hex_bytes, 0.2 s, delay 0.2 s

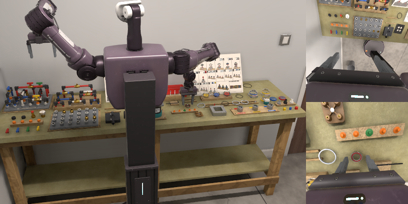R 249 1035 1854, 0 100 0, -99 0 -16, 54. L -584 567 1533, 0 100 0, 99 0 16, 110. Base. Camera 1064, 0 49 87, 100 0 0

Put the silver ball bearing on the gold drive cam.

8037FC83A800800800812800800800800800800000800800800
